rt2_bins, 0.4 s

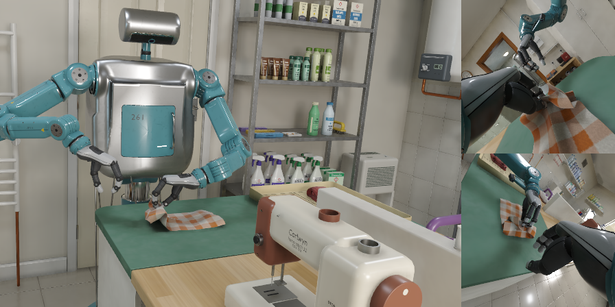R 417 -203 974, 10 14 -99, 60 78 17, 32, tips 15 23 125, 21 70 125, 4 70 125. L 453 -53 920, 1 -53 -85, -2 85 -53, 0, tips 15 -39 125, 22 -53 125, 4 -54 125. Base. Camera 1838 -492 1417, -88 43 -21, 42 90 7

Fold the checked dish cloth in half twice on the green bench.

0 128 128 128 128 128 128 169 128 128 128 128 128 128 128 128 128 127 126 117 123 128 128 255 128 128 128 128 128 128 128 128 128 128 128 128
